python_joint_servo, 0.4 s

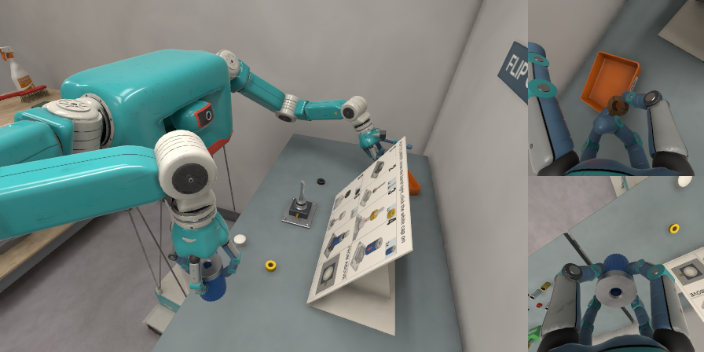R joints 76 84 -66 117 -80 88 -151, 399 -345 1081, 2 0 -100, 93 37 1, 44, tips 0 -28 123, 28 0 123, 0 29 122, -29 0 123. L joints 35 40 -15 86 -142 71 -71, 623 367 954, 63 -6 -78, -4 -100 4, 23, tips 0 20 123, 98 0 106, 0 -17 124, 17 0 79. Torso joints 505. Base. Camera 611 -556 1481, -36 73 -58, 90 44 0
right.servo_j([1.325, 1.463, -1.146, 2.043, -1.393, 1.543, -2.636])
right.gripper.move(0.044)
right.move_thumb(0.000, -0.028, 0.123)
right.move_index(0.028, 0.000, 0.123)
right.move_middle(0.000, 0.029, 0.122)
right.move_ring(-0.029, 0.000, 0.123)
left.servo_j([0.605, 0.701, -0.267, 1.510, -2.483, 1.243, -1.241])
left.gripper.move(0.023)
left.move_thumb(0.000, 0.020, 0.123)
left.move_index(0.098, 0.000, 0.106)
left.move_middle(0.000, -0.017, 0.124)
left.move_ring(0.017, 0.000, 0.079)
torso.move(0.505)
base.move(0.000, 0.000, 0.000)

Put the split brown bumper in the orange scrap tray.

right.servo_j([1.326, 1.463, -1.145, 2.044, -1.391, 1.545, -2.635])
right.gripper.move(0.029)
right.move_thumb(0.000, -0.016, 0.118)
right.move_index(0.010, -0.002, 0.116)
right.move_middle(-0.001, 0.012, 0.115)
right.move_ring(-0.011, -0.002, 0.117)
left.servo_j([0.878, 0.565, -0.318, 0.960, -2.576, 1.088, -1.257])
left.gripper.move(0.009)
left.move_thumb(0.000, 0.014, 0.121)
left.move_middle(0.000, -0.010, 0.121)
left.move_ring(0.017, 0.000, 0.080)
